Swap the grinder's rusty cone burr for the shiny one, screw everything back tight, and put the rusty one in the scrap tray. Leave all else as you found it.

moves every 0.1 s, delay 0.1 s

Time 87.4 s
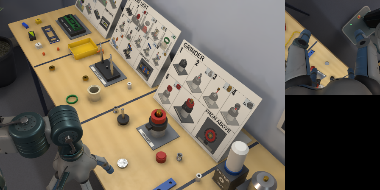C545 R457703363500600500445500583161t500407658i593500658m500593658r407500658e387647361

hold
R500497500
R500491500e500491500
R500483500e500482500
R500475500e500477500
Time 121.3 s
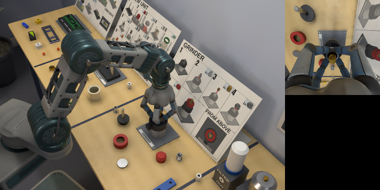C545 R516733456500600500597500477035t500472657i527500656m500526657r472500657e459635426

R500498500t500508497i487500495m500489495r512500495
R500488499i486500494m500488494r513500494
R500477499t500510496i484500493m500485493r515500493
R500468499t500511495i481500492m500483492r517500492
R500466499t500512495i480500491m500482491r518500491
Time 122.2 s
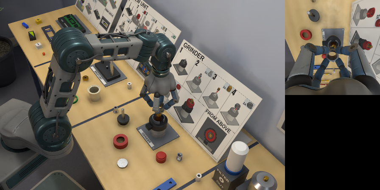C545 R515715453501600500597499476034t500473656i526500656m500526656r473500656e452630422

R482503446500524501500
R481513443500529500500
R481523444500531500500
R482530446500531500500
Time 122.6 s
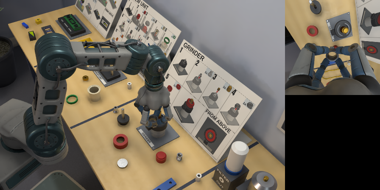C545 R508716433500600500584500446034t500473656i526500656m500526656r473500656e443628411

R484538451500531500500
R485544457500531501500
R488550467500528500500
R492552477500523500500e521511491
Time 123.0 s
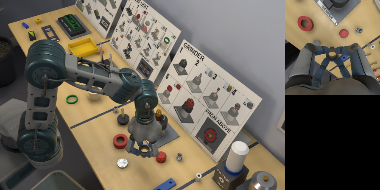C545 R501732412500600500551500414034t500473656i526500656m500526656r473500656e441628403

R495544488500514500500
R497534496500506500500
R500523500
R501514501
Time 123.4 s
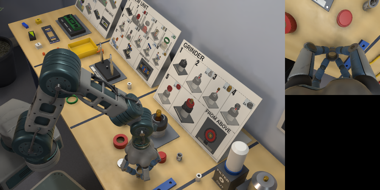C545 R499751405499600501529501404034t500473656i526500656m500526656r473500656e450633401

R500506500
R499501500
hold
hold
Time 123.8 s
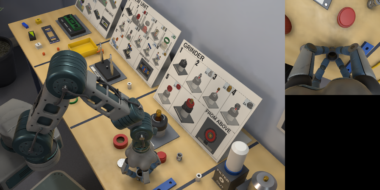C545 R499754405500600500530500404034t500473656i526500656m500526656r473500656e453634402

Rt500506498i490500496m500491496r509500496
R500500500t500501500i499500500m500501500r499500500
R500499500t500498500i502500500m500502500r498500500
R500497500t500496500i504500500m500504500r496500500
R500488500t500496500i504500500
R501477501500501500500t500500499i501500500m500500499r500500499
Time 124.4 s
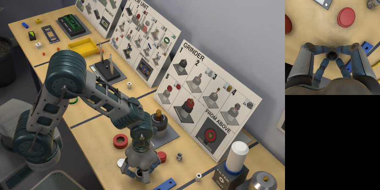C545 R499753405500600500530500405041t500470657i529500657m500530656r470500656e452634402

R502464505500505500500t500498500i503500500m500502500r499500500
R503456511500510500500t500499500i502500500m500502501r499500501
R507451523500516500500t500498501
R511451533500521500500t500498501i501500501m500503501r497500501
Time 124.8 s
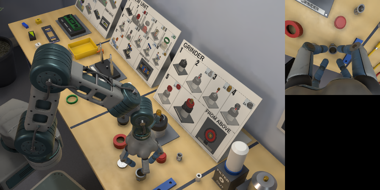C545 R500737408501600501520500402045t500468657i532500657m500532656r468500656e444629402

R515457543500525501500t500502500i495500499m500496499r503500499e496496516
R517464549500526501500t500503501i498500501m500498501r502500501e506499519
R518471553500525501500t500505499i493500498m500493498r507500498e513501524
R519477557500525501500t500502500i499500501m500499501r502500501e518502528
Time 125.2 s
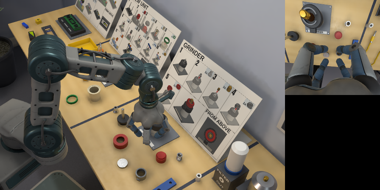C545 R506720427501600500485501401042t500469658i530500657m500530657r469500657e441627409

R519485557500524500500t500503499i495500499m500496499r504500499e522504530
R518494554500522500500t500500501i501500501m500501501r499500501e523505530
R514504543500516500500t500502499i497500499m500497499r502500499
R510512530500510500500t500501501i500500501m500499501r501500501
